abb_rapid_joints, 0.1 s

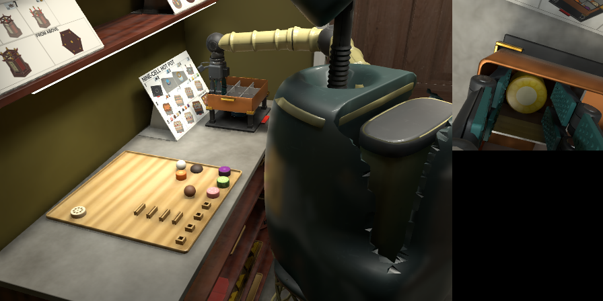R joints 102 45 73 75 -79 -84 1, 896 -371 133, 0 0 -100, 46 -89 0, 46. Torso joints 654. Base. Camera -477 794 828, 66 -58 -47, -67 -74 -3
MoveAbsJ [101.8,44.9,72.7,74.8,-79.4,-83.7,0.7], vmax, fine, tool0;
g_MoveTo 45.8;
Set_torso [654.5];
Set_base [0.0,0.0,0.0];

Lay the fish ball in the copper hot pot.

MoveAbsJ [103.3,44.9,73.9,74.6,-79.1,-86.2,0.7], vmax, fine, tool0;
g_MoveTo 55.5;
Set_torso [655.6];
